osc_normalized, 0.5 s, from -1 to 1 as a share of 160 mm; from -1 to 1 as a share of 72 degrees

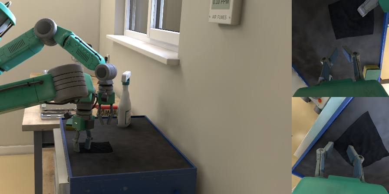R 445 -55 977, -4 -1 -100, 84 54 -4, 41. L 553 49 1048, 0 -10 -99, -100 0 0, 15. Base. Camera 300 -1352 1506, 29 93 -23, 96 -28 6

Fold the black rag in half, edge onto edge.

[0.395, -0.056, 0.256, 0.050, -0.004, -0.262, 0.68, 0.020, -0.061, -0.049, -0.007, -0.001, 0.000, 0.74, 0.000, 0.000, 0.000]
